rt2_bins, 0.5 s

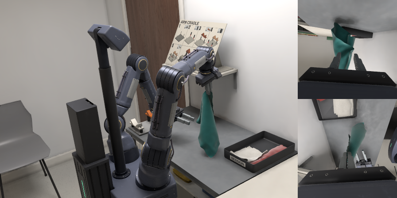R 467 -82 339, 25 21 -95, -97 -1 -26, 2. L 433 48 147, 37 -91 -21, 93 38 0, 40. Base. Camera -540 -1269 913, 46 82 -35, 85 -52 -11

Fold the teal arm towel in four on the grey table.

0 128 128 128 128 128 128 252 138 120 141 141 133 128 172 128 128 128
